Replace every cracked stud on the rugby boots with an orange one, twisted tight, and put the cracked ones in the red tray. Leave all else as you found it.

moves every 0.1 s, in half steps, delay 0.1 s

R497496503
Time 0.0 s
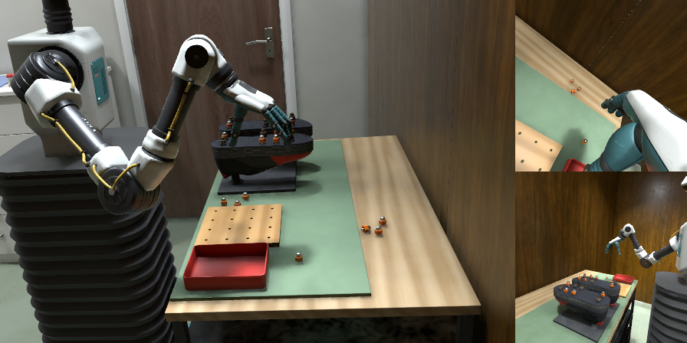C523 R492594516500600500600500491096t515488623i521606624m504606625r487607622l472604602e424606493

R497492503
R497480503e497484497
R499464501e494468500
R500450503e494454500
R498444504e496450501
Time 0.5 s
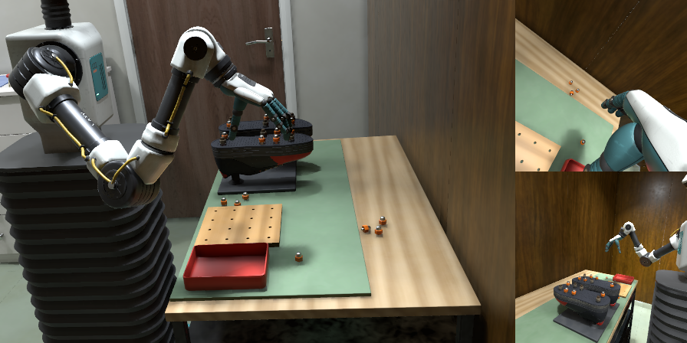C523 R492589516500600500600500491096t515488623i521606624m504606625r487607622l472604602e425602493

R497444503e497450500
R497450503e494454500
R500458503e492458500
R500456503e492456500
R497456503e490456498
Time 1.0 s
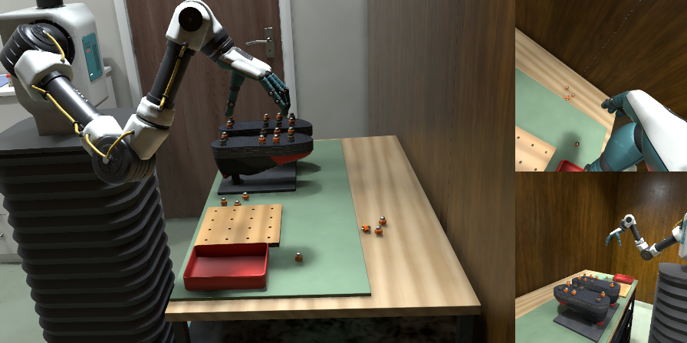C523 R492575516500600500600500491096t515488623i521606624m504606625r487607622l472604602e424587494

R497454503e493456498
R500456503e493458498
R500456503e496458498
R498460504e494460497
R497470503e489466497
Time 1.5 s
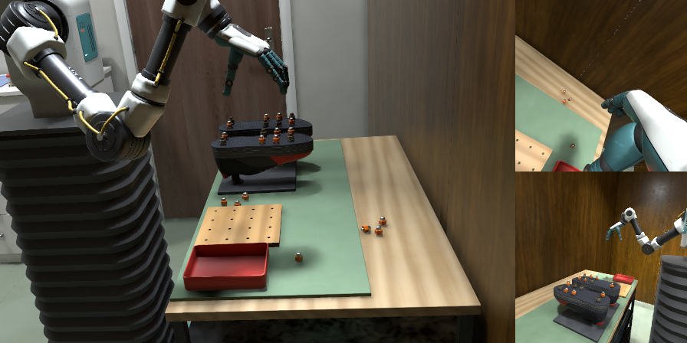C523 R492565516500600500600500491096t515488623i521606624m504606625r487607622l472604602e424578495

R499484501e489480494
R499494501
hold
hold
hold
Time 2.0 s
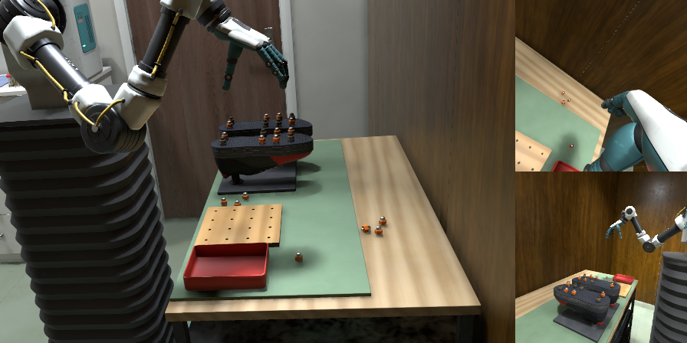C523 R492563516500600500600500491096t515488623i521606624m504606625r487607622l472604602e422574495

hold
hold
Ri498500500m500487500r500495501
Ri496500500m500461491r500472499l501485506
Ri495500500m501444468r501440477l505454502
Rm502455454r502442452l507437477
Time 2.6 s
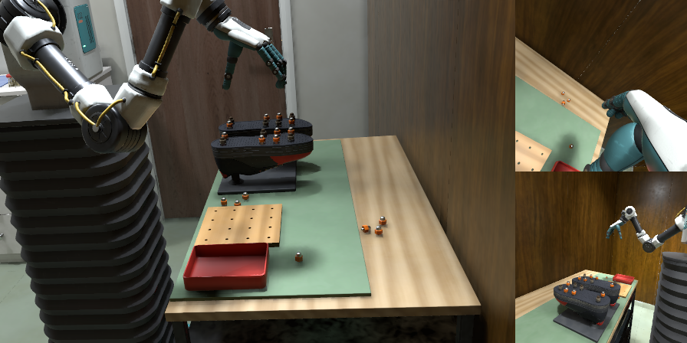C523 R492563516500600500600500491094t515488623i519606624m504589624r487597623l472601604e423574495

Ri498500500m502478461r505468448l506454454
Rr502494469l504483460
Rr500500490l501499481
Rm500500498r500500498l500501494
Rr500500498l500501497
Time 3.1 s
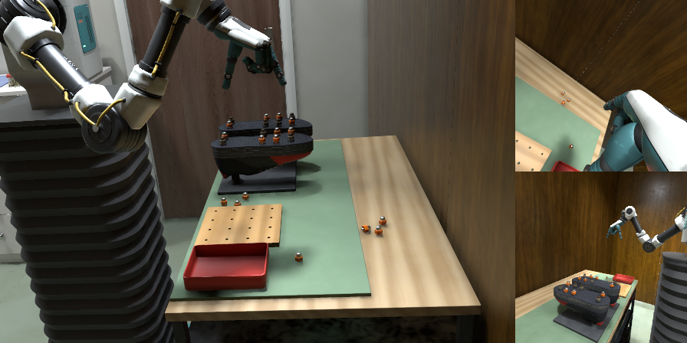C523 R492563516500600500600500491072t515488623i515605624m506543575r490540568l478538563e423574495

R498496504l500501497
R501498507503502497500r500500499
R504498510506502497500l501500499
R505498514509504498500
R509498519512506495500
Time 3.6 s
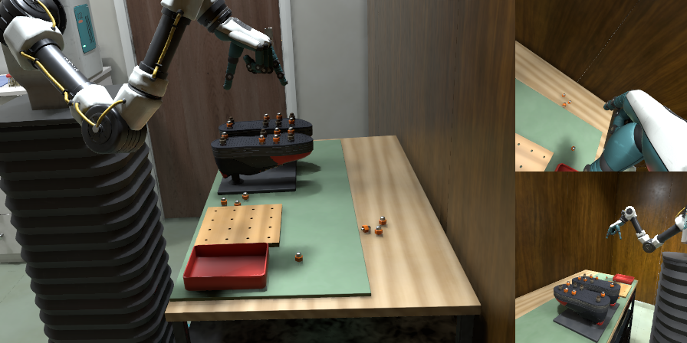C523 R493563517501600503599499490072t515488623i515606624m506544575r490540566l479539560e423574495

R512500522514508495500
R513502523519508494500
R516502526520508492500
R517502531524510491500
R521500535527512491500
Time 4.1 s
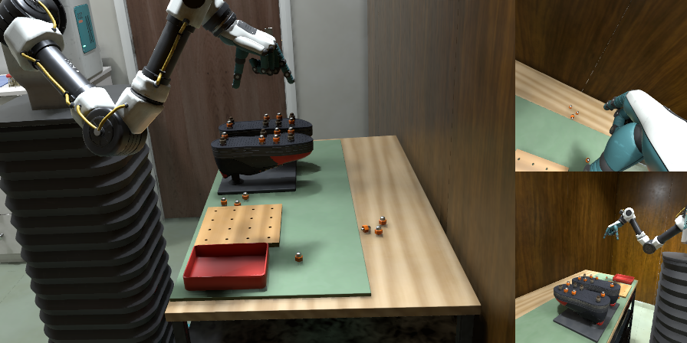C523 R498564523507598518598496482072t515488623i515606624m506544575r490540566l479539560e422576497

R522498536531514493500
R522498539536514492500
R522498542539516492500
R522496542543518493500
R525492542548518494500
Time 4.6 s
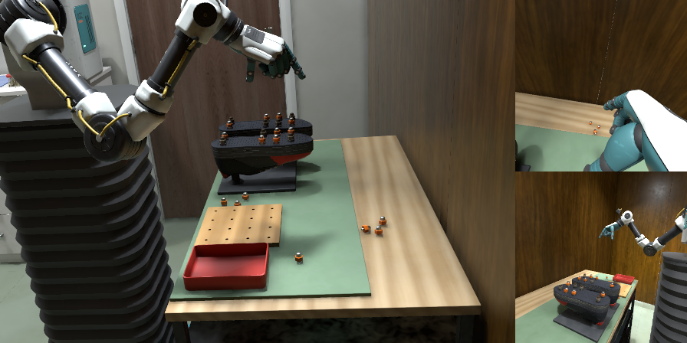C523 R505564535519585549594498466072t515488623i515606624m506544575r490540566l479539560e420581502

R523492544551518494500
R522490542554520497500
R524488541558522498500
R524484538562522500500
R523482534566522502500
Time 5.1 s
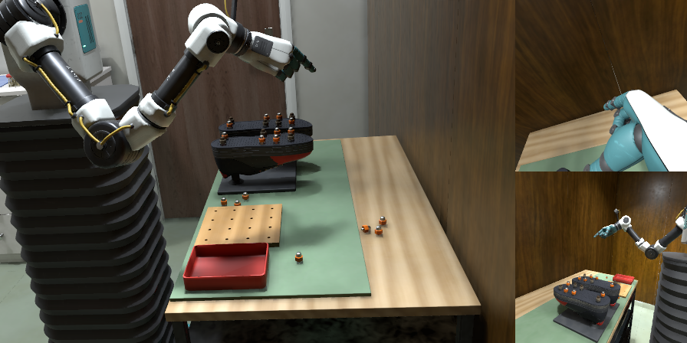C523 R513560546533550580587517453072t515488623i515606624m506544575r490540566l479539560e417586507

R523482528571522503500
R522482521573522503500
R521482514576522506500
R518482508582524509500
R518486499583522511500
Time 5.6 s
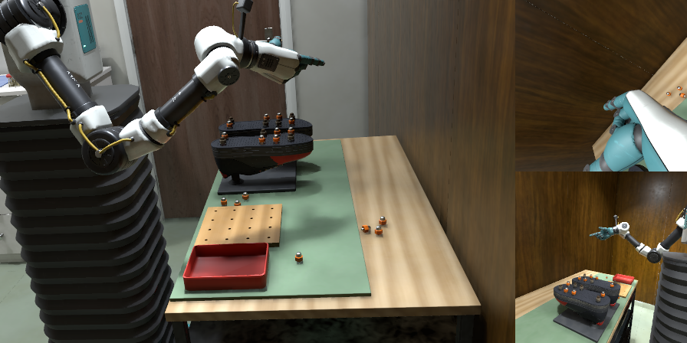C523 R520554551550493586575553461072t515488623i515606624m506544575r490540566l479539560e413592513

R517490492586522511500
R516486482592522511500
R514470471595520506500
R510444458599520496500
R505418446600520488500
